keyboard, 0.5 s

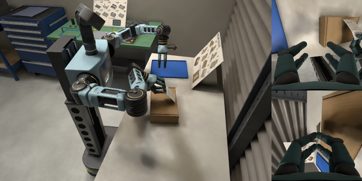R 127 714 789, 79 62 -6, -61 79 4, 0, tips 18 -5 130, 19 5 130, -19 4 130, -19 -5 130. L 141 691 1010, -4 93 -37, -11 -37 -92, 50, tips 19 34 132, 19 -33 131, -19 -33 131, -19 33 131. Base. Camera 1687, -4 67 74, 100 6 0

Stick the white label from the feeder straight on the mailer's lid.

R> a13 f26 w1 L> d19 f27 s92 i9 q1 l1 x16 thumb 0 -9 -1 index 0 9 -1 middle 0 10 -1 ring 0 -9 -1
